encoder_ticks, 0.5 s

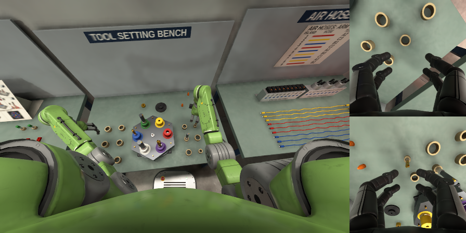R joints -7 -11 60 54 134 129 -24, 501 -141 144, 0 1 -100, -97 26 0, 36, tips 18 -26 146, 18 26 147, -18 26 147, -18 -26 147. L joints 51 -9 64 48 47 -129 -49, 360 535 161, 0 0 -100, -71 71 0, 71, tips 18 43 146, 18 -43 147, -18 -43 147, -18 43 147. Torso joints 827. Base. Head 0 60. Camera 99 1 856, 50 0 -87, 0 -100 0
1963,1925,2725,2665,3572,3517,1776,36,18,-26,146,18,26,147,-18,26,147,-18,-26,147,2623,1944,2778,2594,2579,578,1489,71,18,43,146,18,-43,147,-18,-43,147,-18,43,147,827,0,0,2048,2047,2731

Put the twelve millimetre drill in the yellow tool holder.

1967,1924,2716,2668,3576,3505,1781,36,18,-26,146,18,26,147,-18,26,146,-18,-26,147,2623,1943,2778,2595,2579,578,1489,71,18,43,146,18,-43,147,-18,-44,147,-18,43,147,827,0,0,2048,2048,2731
